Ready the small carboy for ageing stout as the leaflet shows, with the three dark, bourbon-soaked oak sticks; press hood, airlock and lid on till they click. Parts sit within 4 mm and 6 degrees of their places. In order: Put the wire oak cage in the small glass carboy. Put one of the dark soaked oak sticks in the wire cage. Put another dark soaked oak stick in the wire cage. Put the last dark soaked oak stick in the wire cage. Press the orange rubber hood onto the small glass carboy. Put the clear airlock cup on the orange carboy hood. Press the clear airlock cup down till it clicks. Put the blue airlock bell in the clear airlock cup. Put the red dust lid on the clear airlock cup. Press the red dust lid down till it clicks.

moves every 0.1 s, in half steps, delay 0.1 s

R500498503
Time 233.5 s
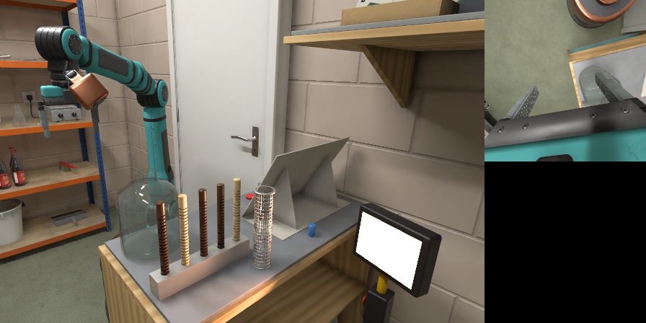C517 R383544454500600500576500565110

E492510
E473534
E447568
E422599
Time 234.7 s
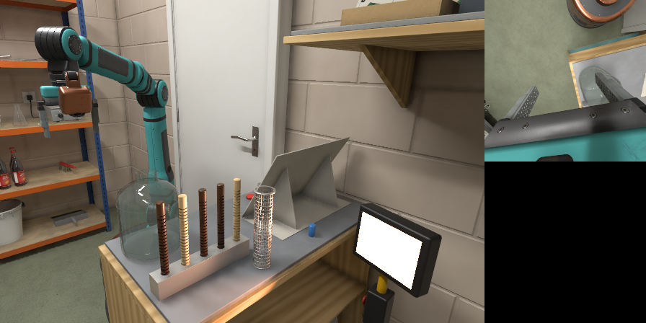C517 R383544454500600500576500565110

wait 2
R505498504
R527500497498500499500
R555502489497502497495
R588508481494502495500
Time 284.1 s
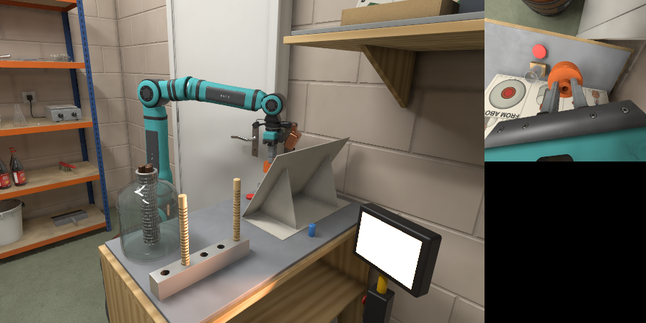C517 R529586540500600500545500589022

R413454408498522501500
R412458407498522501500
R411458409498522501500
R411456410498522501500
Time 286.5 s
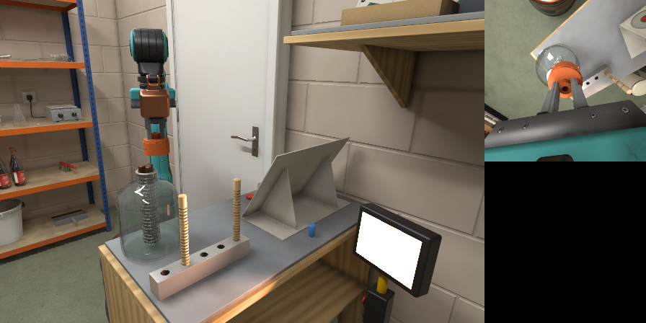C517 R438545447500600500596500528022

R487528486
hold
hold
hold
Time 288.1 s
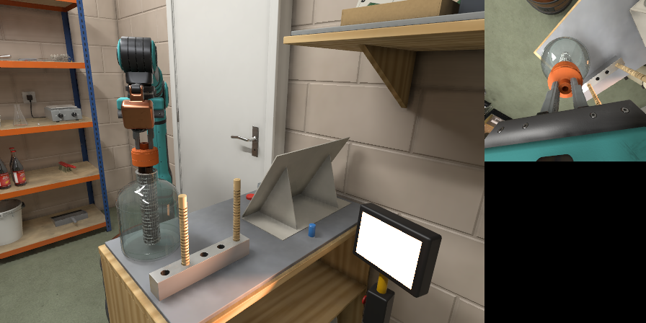C517 R435551444499600500598501522022

R500526502
R499516504
hold
hold
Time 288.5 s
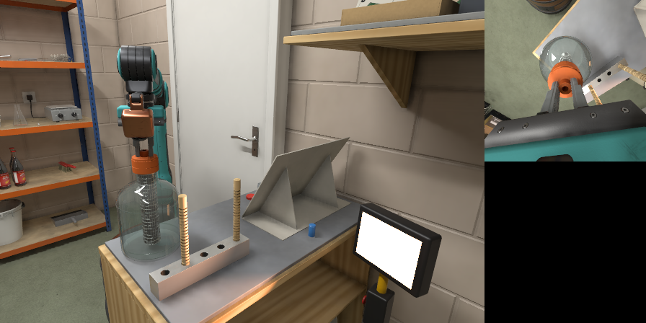C517 R435556443499600500598501522022

hold
R502498502
hold
R502500502
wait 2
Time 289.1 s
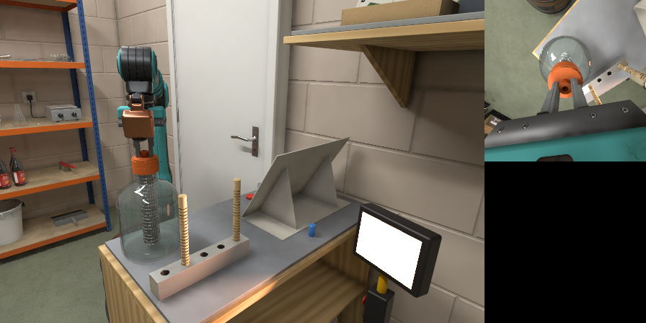C517 R435556443499600500598501522022

hold
R502508502
R502518502
R502522502
R502520502
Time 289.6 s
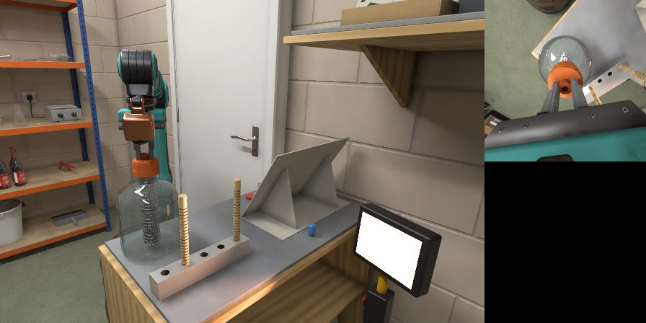C517 R436559443499600500598501522022

R500516502
R500516502
hold
hold
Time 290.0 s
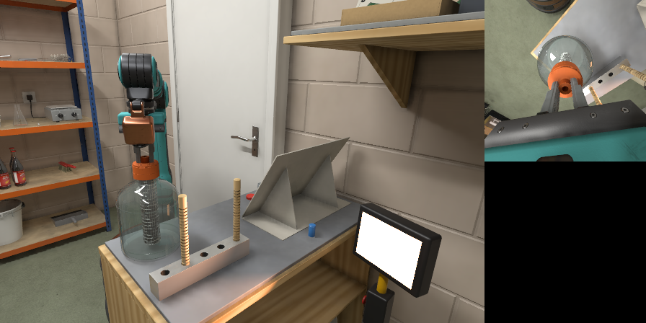C517 R435560443500600499598501521022

hold
R500508500
R500502500500500500517
hold
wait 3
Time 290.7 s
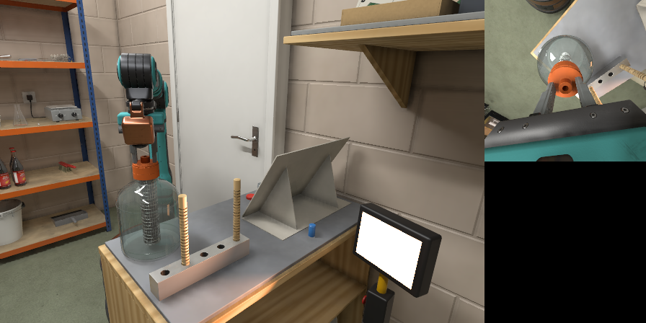C517 R435560443500600500598500522039

R502500502
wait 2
R501466504
R505436507500500500505
R522426523500504500500
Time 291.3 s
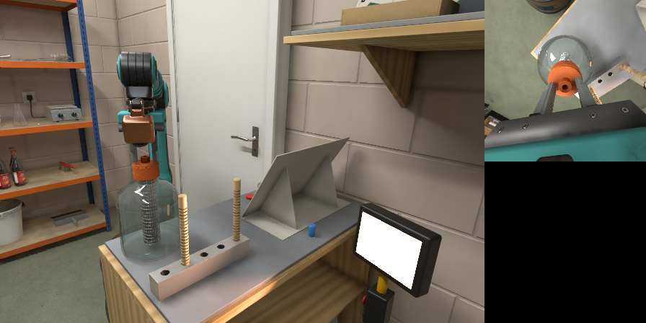C517 R436557443500600500598500522039

R544444542500508500500
R568484564500514500500
R581516575500516500500
R587544582500516500500
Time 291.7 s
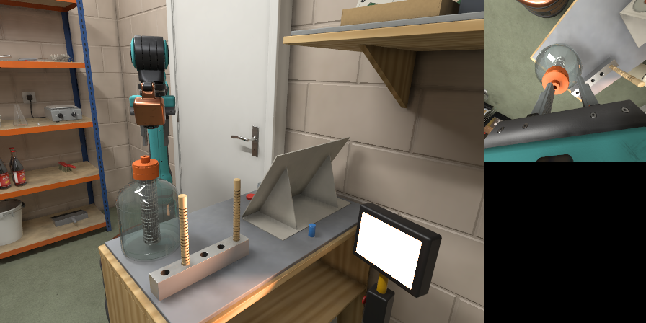C517 R444550450499600500599501516044

R587554582500516500500
R586556583500516500500
R586554585500516498505
R588554585500516498500
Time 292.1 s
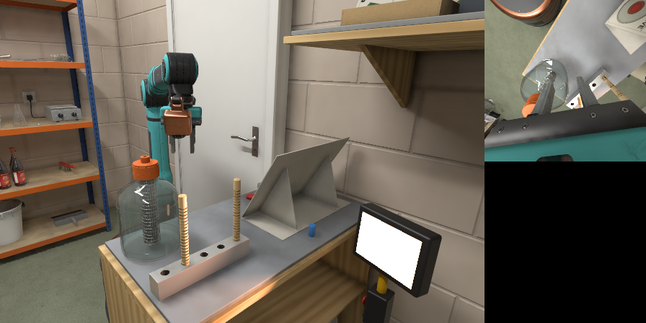C517 R459559464499600500600501506044

R588554586500516498500
R590556586500518498500
R588556588500518498500
R588556588500516498500
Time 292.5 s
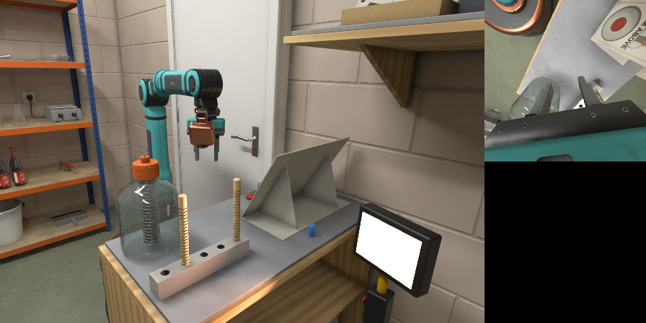C517 R477571481499600499600501494049

R587556585500516498504
R587556583500516498500
R587556584500516498500
R585554584502516498500
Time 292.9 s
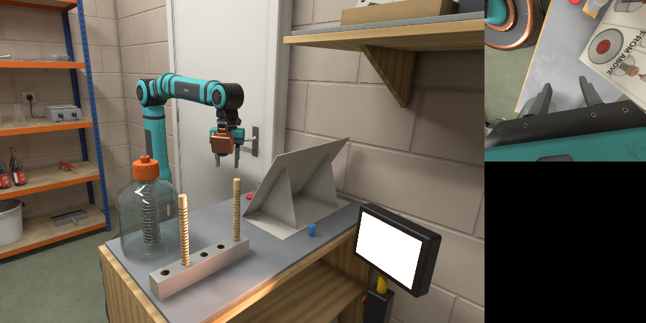C517 R492581496499600499599501485053

R584552582502516498500
R584552582502518498500
R584554583500516500505
R585554581500516500500
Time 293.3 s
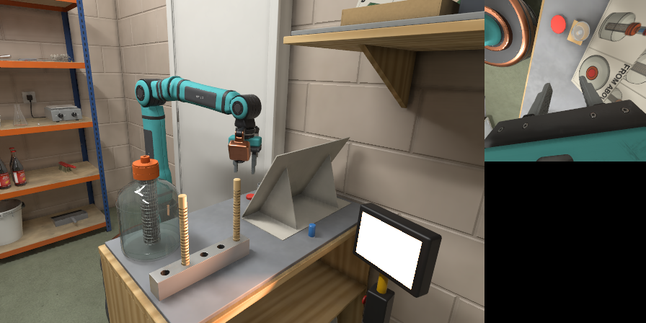C517 R507591510499600499597500475057

R580554576501516498500
R566546562501514498497
R548532546501510497500
R526516527
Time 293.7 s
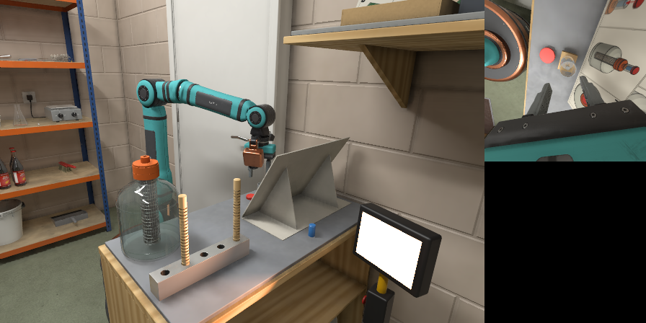C517 R519599522499600499594500467055

R510506511
hold
hold
hold
hold
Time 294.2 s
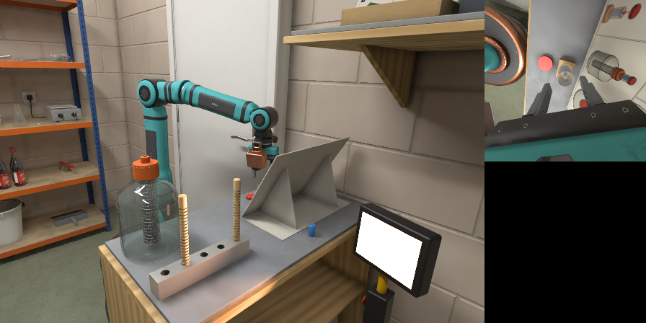C517 R521600523500600500594500466055

hold
hold
R497498499
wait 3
R498512501
R498526501
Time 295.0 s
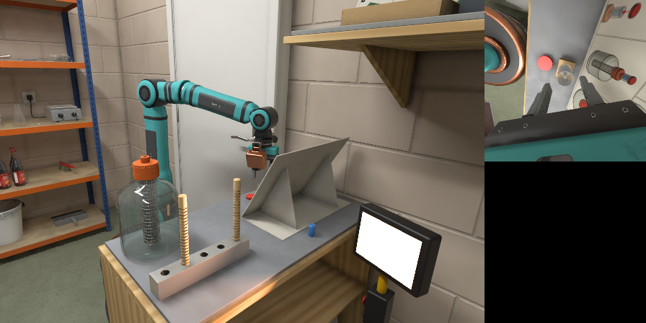C517 R521601523500600500594500466055

R498538501
R498542501
R498540501
R498534501
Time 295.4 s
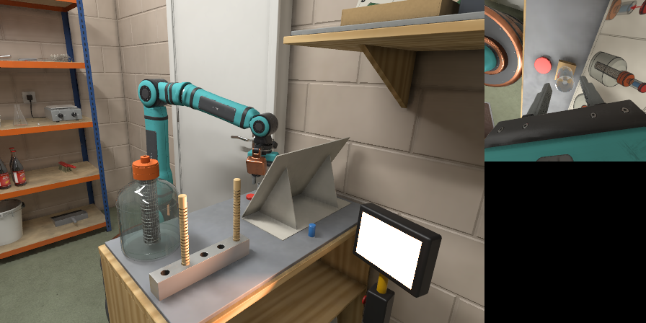C517 R521608523500600500594500466055

R498520501
hold
hold
hold
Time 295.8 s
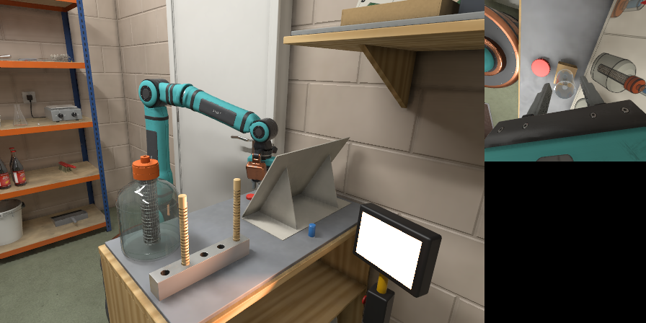C517 R521611523500600500594500466055

R496498501500500500471
hold
hold
hold
hold
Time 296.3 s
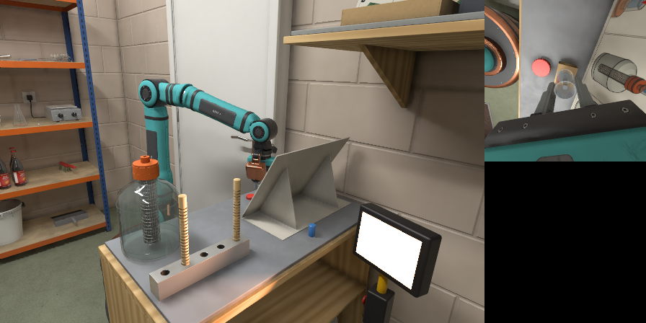C517 R521611523500600500594500466036

hold
R498486501
R500468500
R499454503
R499452503
R499464503
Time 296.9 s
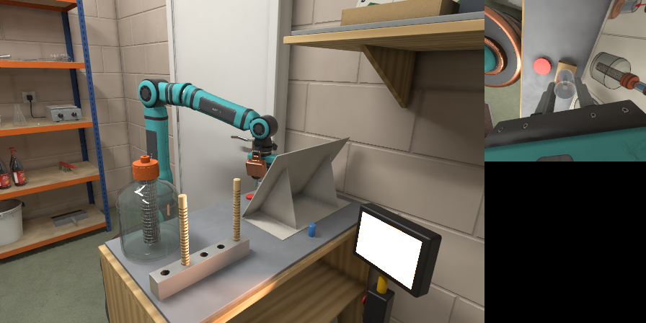C517 R521607523500600500594500466036

R498480501
hold
hold
hold
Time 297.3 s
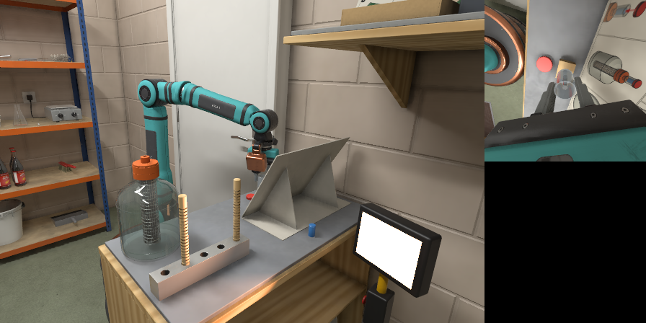C517 R521603523500600500594500466036

R483482487500498500500
R466466470500494500500
R441448449500490500500
R426438434500486500500
R417432426498484501500
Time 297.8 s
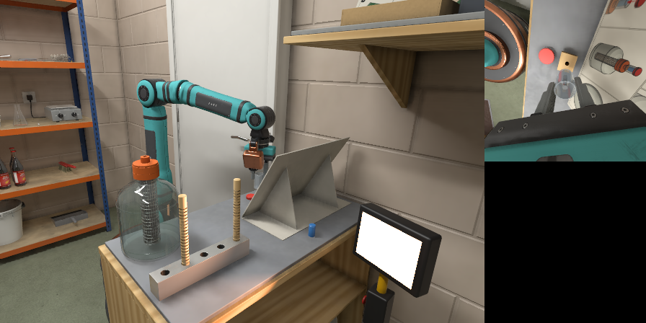C517 R516598519500600500595500469036

R417430425498484501500
R417428423498486501500
R417428424498486500500
R415426423498484500500
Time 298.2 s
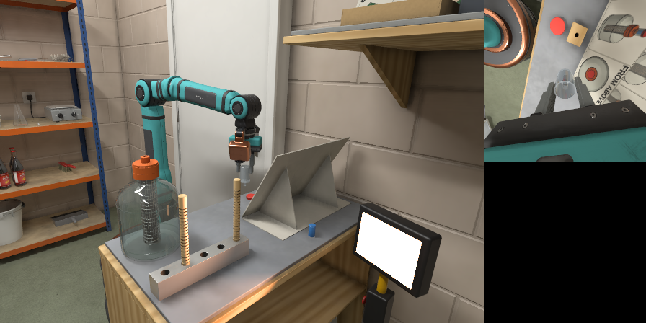C517 R500585504501600500598499479036

R413426424498484502500
R413426422500484502500
R415426422500484502500
R417428422498484500500
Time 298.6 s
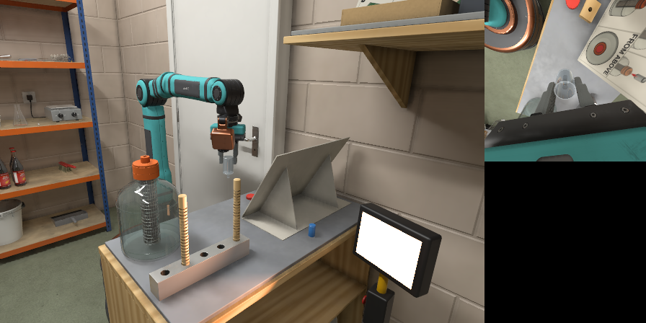C517 R486572490501600500599499488036

R416428422498484500500
R416430424498484500500
R416432424498486502500
R416430424500486502500
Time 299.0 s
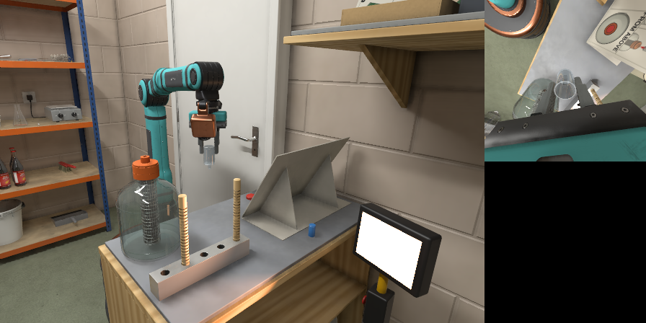C517 R473562478501600500600499497036

R415428425500484502500
R419428425500484502500
R421428425498484502500
R418428427498484502500
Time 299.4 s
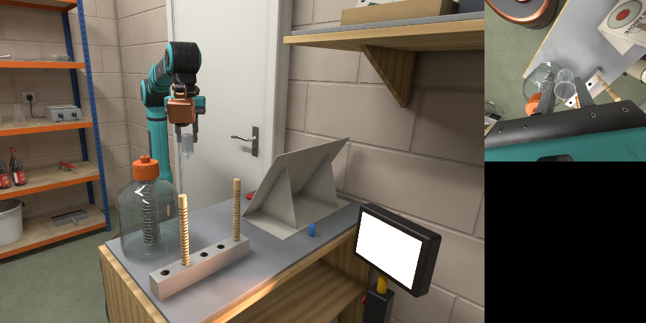C517 R458549464501600500600499506036

R416432427500484500500
R416444424500484500500
R420462424500484500500
R438494443
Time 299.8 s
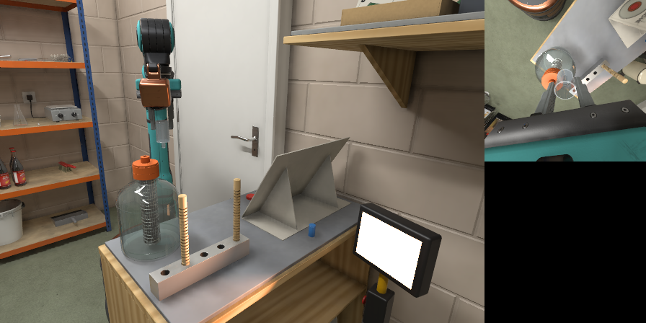C517 R444538451501600499599499516036

R460520466500494502500
R482524488
R494512499498498502500
hold
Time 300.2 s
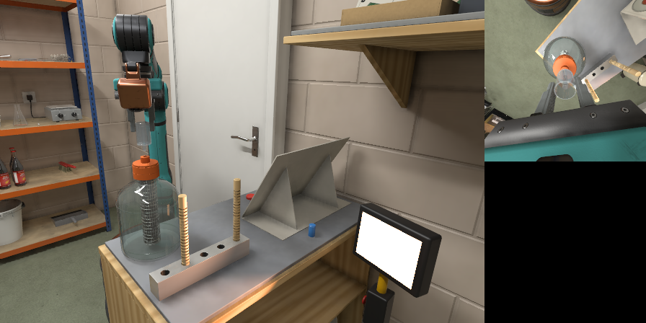C517 R435539443501600500598499521036

R502498502
hold
R500498502
hold
R501496504
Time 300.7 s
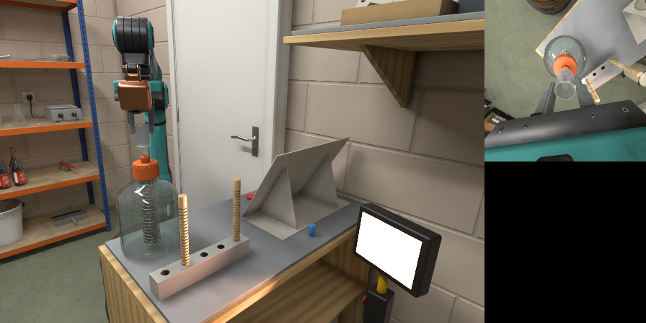C517 R435540443500600499598500521036

R501496506
hold
hold
hold
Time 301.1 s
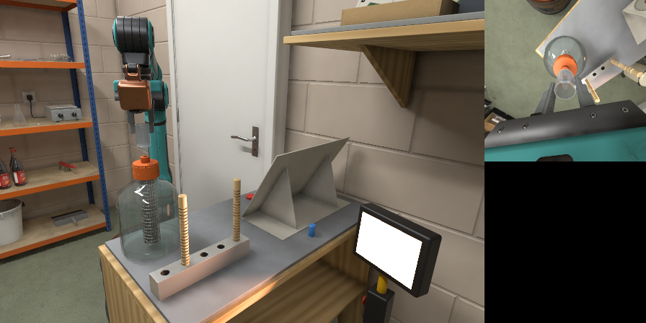C517 R435540443500600499598500521036

hold
R501506504
R503514505
R503514505
R501506504
